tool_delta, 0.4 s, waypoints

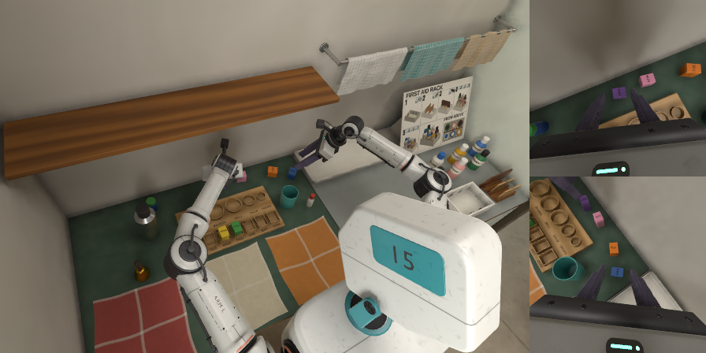R 245 919 806, -48 87 14, 29 0 96, 57. L -56 949 717, -9 87 49, 98 0 19, 59. Base. Camera 1792, 9 79 61, 99 -12 0

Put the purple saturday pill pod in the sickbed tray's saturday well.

R500500500500500500500 L488504552503501495498
